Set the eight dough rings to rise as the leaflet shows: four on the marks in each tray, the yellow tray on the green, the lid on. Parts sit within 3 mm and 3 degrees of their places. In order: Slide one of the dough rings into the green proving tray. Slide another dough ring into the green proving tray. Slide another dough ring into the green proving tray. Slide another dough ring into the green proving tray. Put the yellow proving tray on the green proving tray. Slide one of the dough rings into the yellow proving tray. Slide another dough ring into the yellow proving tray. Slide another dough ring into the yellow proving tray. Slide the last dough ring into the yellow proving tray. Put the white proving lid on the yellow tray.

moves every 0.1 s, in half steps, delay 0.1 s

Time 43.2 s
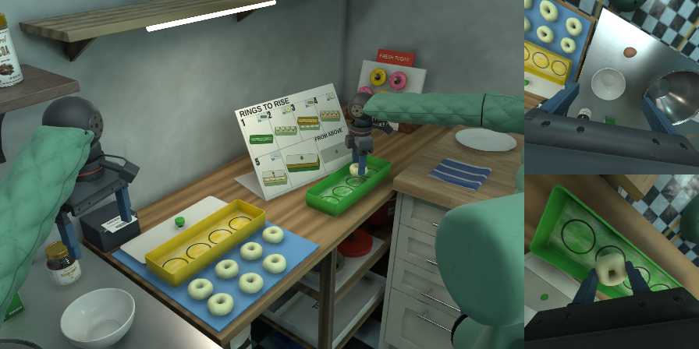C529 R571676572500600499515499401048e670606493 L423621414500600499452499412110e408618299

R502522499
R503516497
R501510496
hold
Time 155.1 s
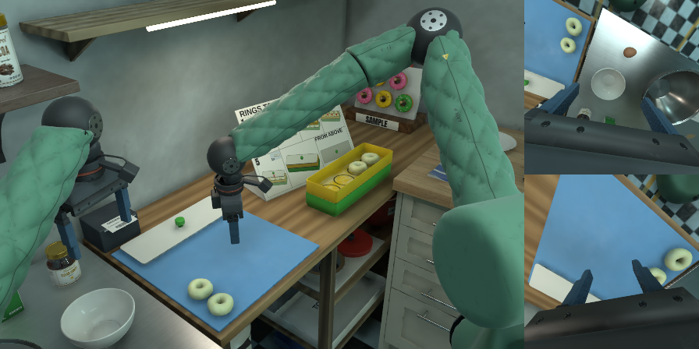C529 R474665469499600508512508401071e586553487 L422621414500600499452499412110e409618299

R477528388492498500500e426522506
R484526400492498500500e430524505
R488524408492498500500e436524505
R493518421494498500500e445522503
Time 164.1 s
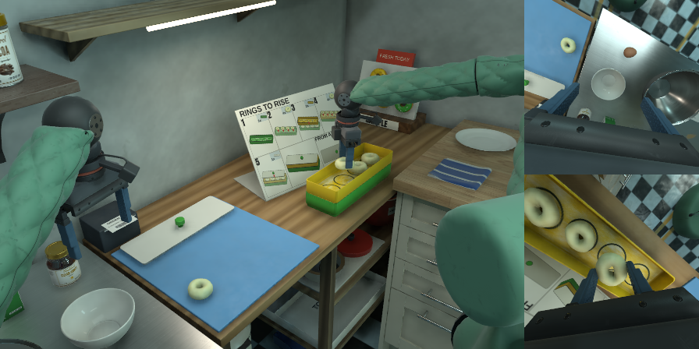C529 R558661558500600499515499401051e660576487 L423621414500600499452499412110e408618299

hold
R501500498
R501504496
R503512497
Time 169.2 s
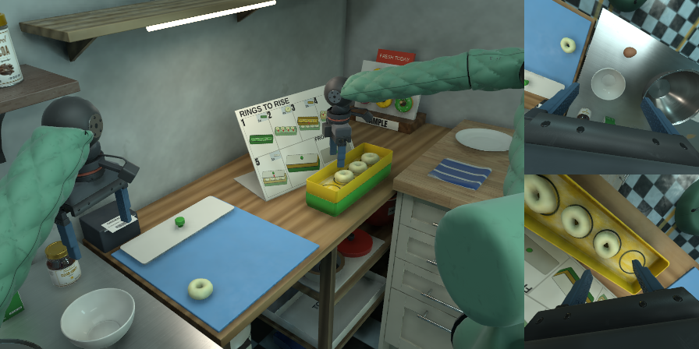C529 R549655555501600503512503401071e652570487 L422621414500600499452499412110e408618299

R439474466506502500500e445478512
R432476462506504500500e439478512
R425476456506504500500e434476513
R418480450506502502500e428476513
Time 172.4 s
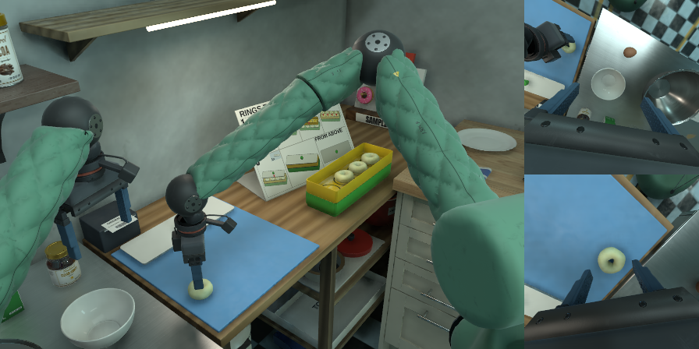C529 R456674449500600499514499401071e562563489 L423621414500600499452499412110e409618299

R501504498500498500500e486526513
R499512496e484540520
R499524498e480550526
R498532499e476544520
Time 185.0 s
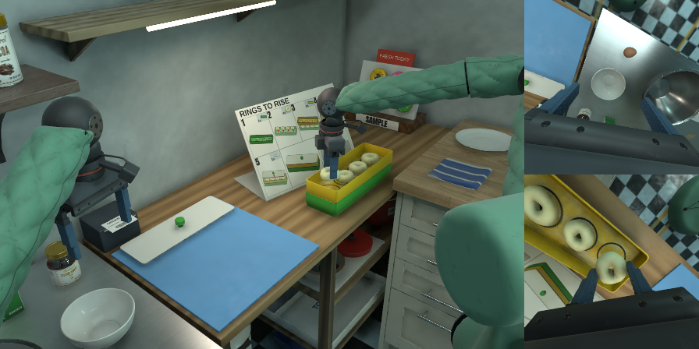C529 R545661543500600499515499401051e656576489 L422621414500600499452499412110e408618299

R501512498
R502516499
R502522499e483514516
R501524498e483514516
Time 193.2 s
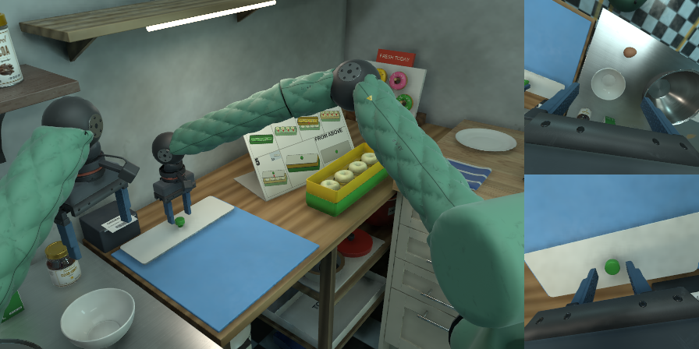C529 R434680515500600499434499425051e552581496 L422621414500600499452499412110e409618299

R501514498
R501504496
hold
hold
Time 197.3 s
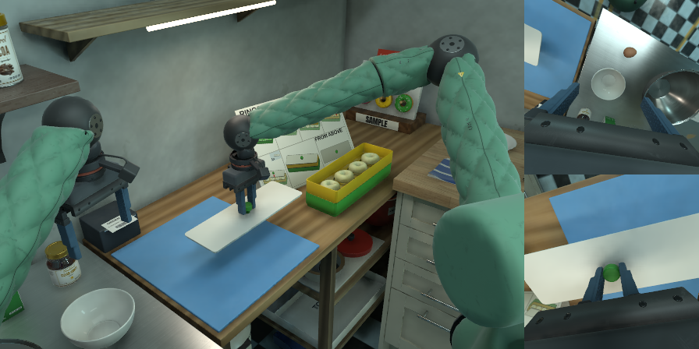C529 R484660496500600499433499425027e605569499 L422621414500600499452499412110e409618299

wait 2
R504494499e484498500
R509492507e488496499
R512490518e496498499
R519488528e502502501
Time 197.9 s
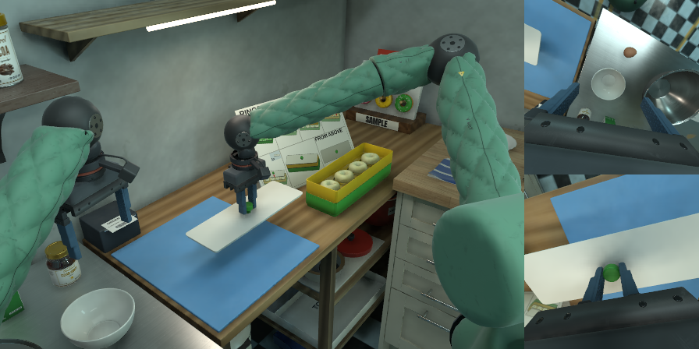C529 R485660497500600499433499425027e607568499 L423621414500600499452499412110e409618299

R527486539e510502501
R534482549e515500498
R542480557502502501500e522498496
R549480561e526500497
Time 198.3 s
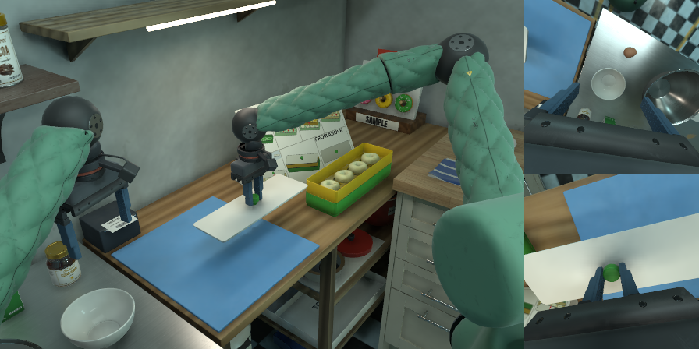C529 R491658506499600499433499425027e614568498 L423621414500600499452499412110e409618299

R556480567e528500495
R563480573501502498500e533500495
R569480573e533502495
R576480577500502500500e537502494
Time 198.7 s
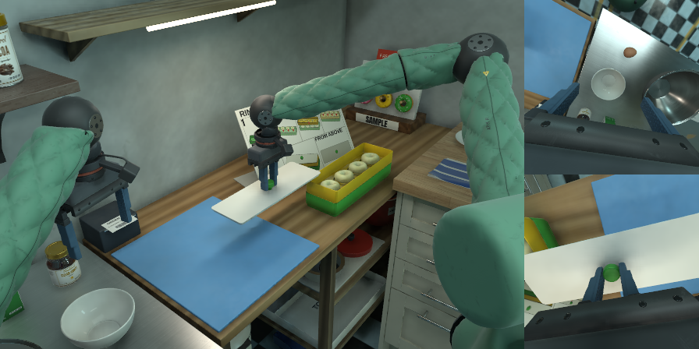C529 R502655521499600499432499426027e625569496 L423621414500600499452499412110e409618299

R581484576e540504492
R585484575502502499500e539506494
R588488572502502499500e537508494
R589492568e535510493
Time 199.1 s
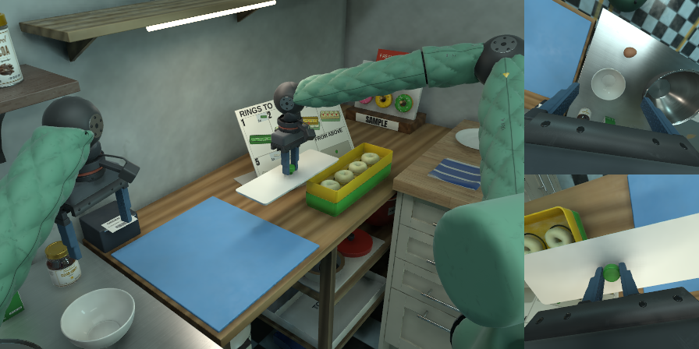C529 R519652537499600499432499427027e637570494 L423621414500600499452499412110e408618299

R590496564e535512493
R588498558e532514496
R585500553e530514498
R582504548e527518499
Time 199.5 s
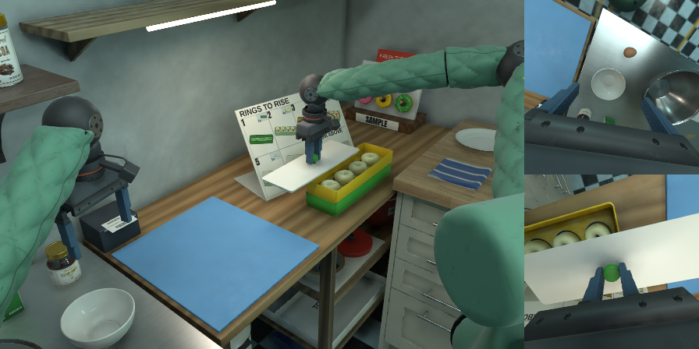C529 R537653551499600499432499427027e648573491 L423621414500600499452499412110e408618299

R579506543e525518499
R573508537e523520500
R566510531501498498500e518520503
R559510527e513520504
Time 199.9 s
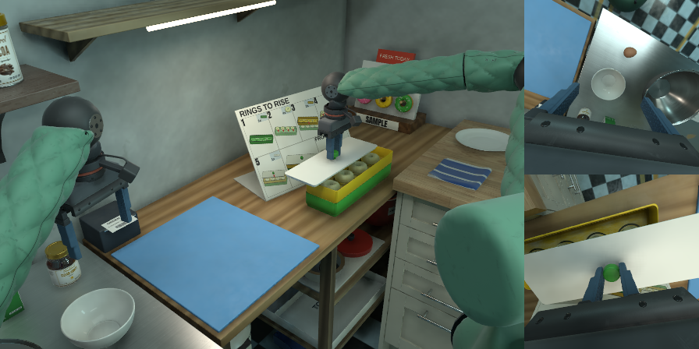C529 R552655560499600499432499427027e656576488 L423621414500600499452499412110e408618299

R552510523e511520505
R543508516e509518507
R534506512500498500500
R525504507
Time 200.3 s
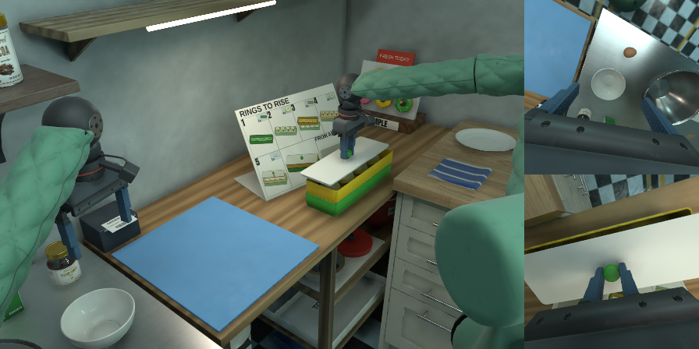C529 R562658565500600499432499426027e661578487 L423621414500600499452499412110e408618299

R515500504
R508496500
hold
hold
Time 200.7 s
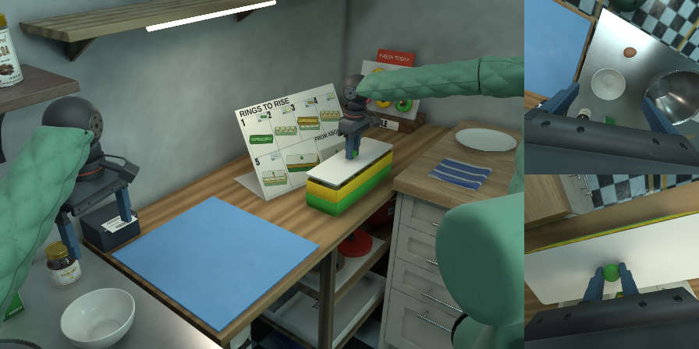C529 R565659566500600499433499426027e661578487 L422621414500600499452499412110e408618299

hold
hold
hold
R501496496
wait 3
R499496496
R499500496
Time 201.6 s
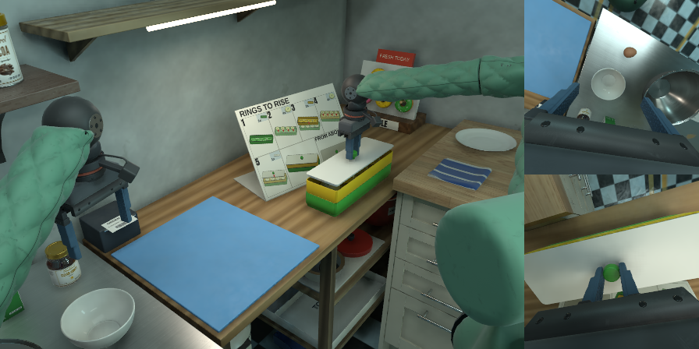C529 R565659566500600499433499426027e662578487 L423621414500600499452499412110e408618299

R501502496
R503504497
R503504497
R501504496
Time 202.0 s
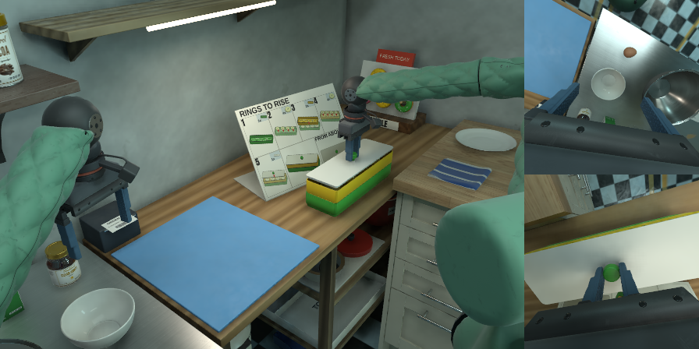C529 R565661566499600499433499426027e662579487 L423621414500600499452499412110e408618299

R501504496
R501504496
R501504498
R501502498
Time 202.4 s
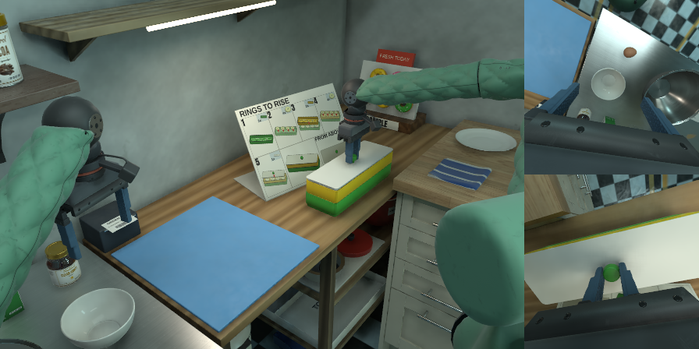C529 R565663566500600499433499426027e661580488 L423621414500600499452499412110e408618299

R501502496
R501500496
R501500496
hold
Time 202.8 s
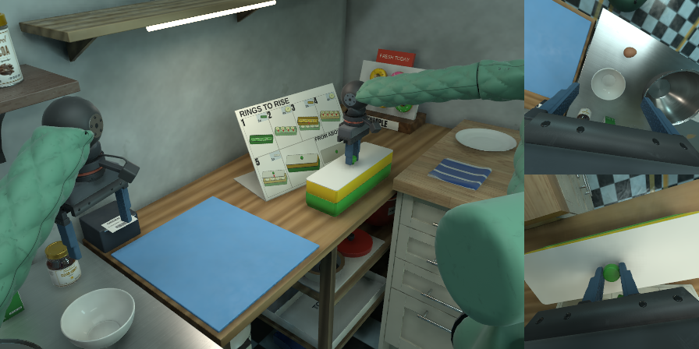C529 R565664565500600499433499426027e661580488 L423621414500600499452499412110e408618299

hold
hold
R501500498
R501502498
R501506498
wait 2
R501500498
R501498498500500500515
R501496498500500500513
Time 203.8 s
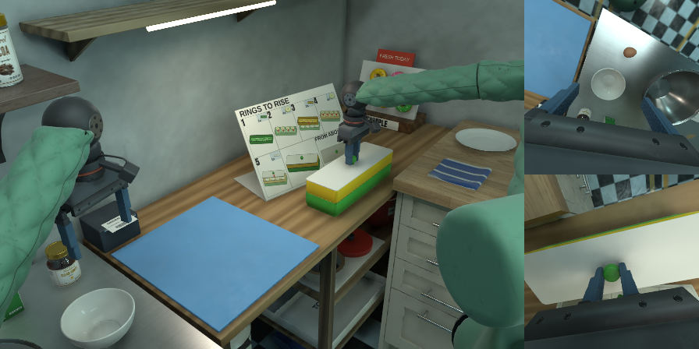C529 R565664566500600499433499426027e661580488 L423621414500600499452499412110e408618299

hold
hold
R502494494500500500515
hold
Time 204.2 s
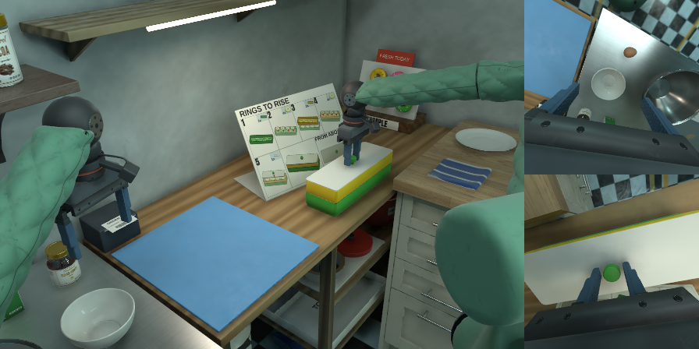C529 R565664566500600499433499426046e661580488 L423621414500600499452499412110e408618299

hold
R501496498
hold
hold
hold
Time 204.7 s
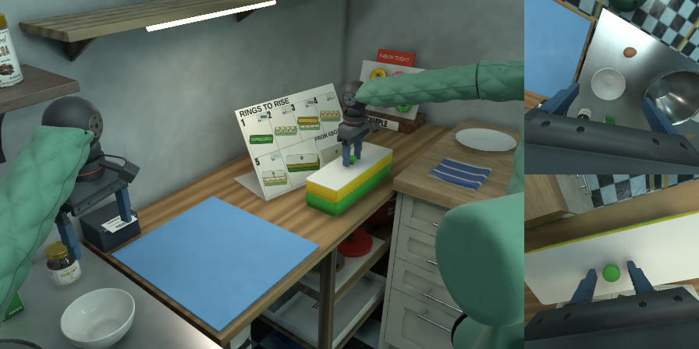C529 R565664566500600499433499426055e661580488 L423621414500600499452499412110e408618299

R501488496502500501504
R501480496502500501513
R501468496
R501458496500500500525e486496505
R501448498e485490502
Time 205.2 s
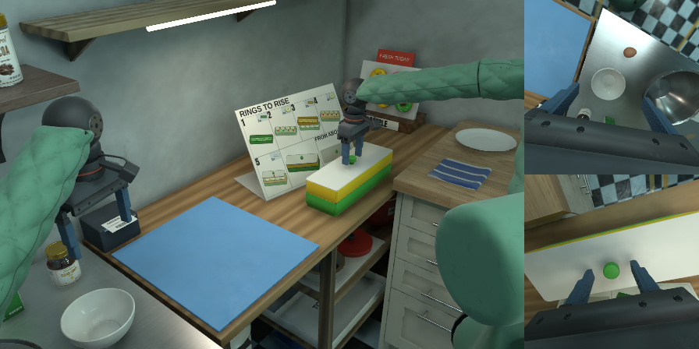C529 R565661566500600500433499426068e662579487 L423621414500600499452499412110e408618299

R501440498500500500513e487490503
R503432497e487488501
R503426497500500500511e488486499
R503422497e484484498
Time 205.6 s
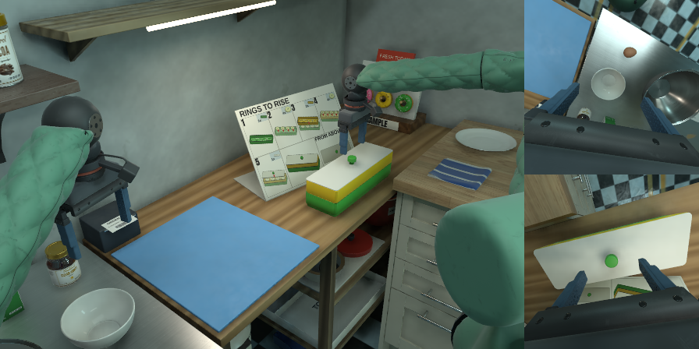C529 R565648566500600499433499426102e661574484 L423621414500600499452499412110e408618299

R501422498500500500506e484484500
R501426498e481486501
R501434496e481486503
R501444496e482488503
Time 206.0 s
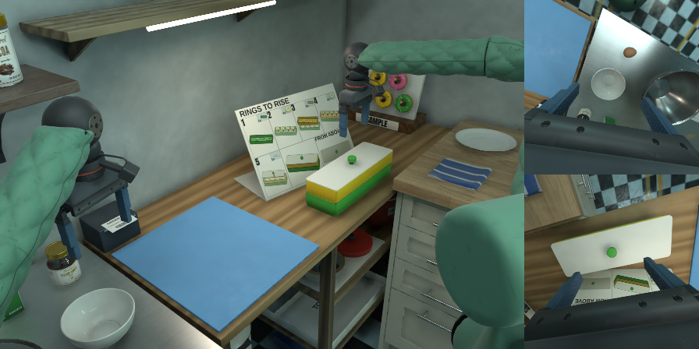C529 R565633566500600499433499426110e661570482 L423621414500600499452499412110e408619299

R503450497e482490505
R502464499e481494507
R501476498
R499486498
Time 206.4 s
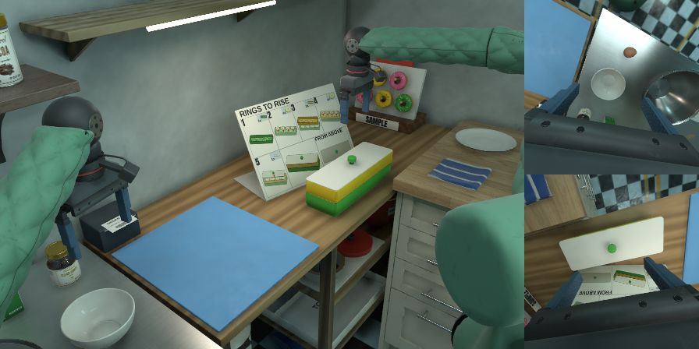C529 R565625566500600499433499426110e660567481 L423621414500600499452499412110e408618299

hold
hold
hold
hold
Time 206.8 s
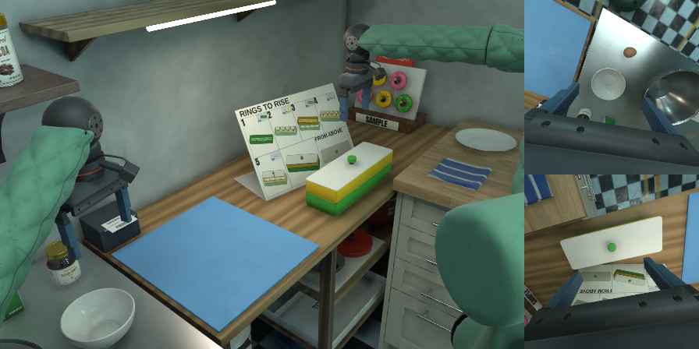C529 R565624566500600499433499426110e660567481 L423621414500600499452499412110e408618299

hold
hold
hold
hold
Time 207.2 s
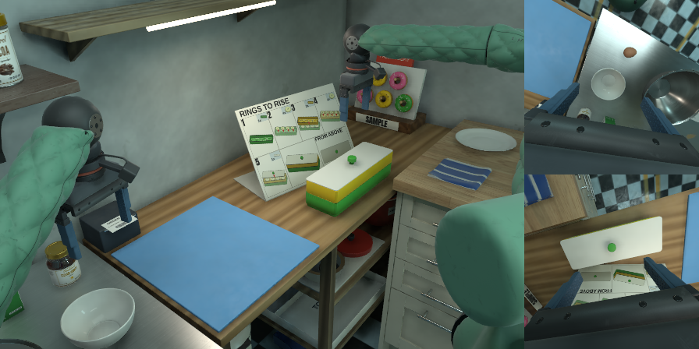C529 R565624566500600499433499426110e660567481 L423621414500600499452499412110e408618299

hold
hold
hold
hold
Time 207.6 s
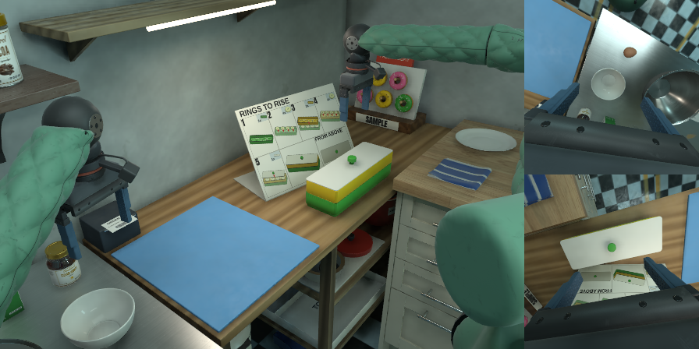C529 R565624566500600499433499426110e660567481 L423621414500600499452499412110e408618299

done
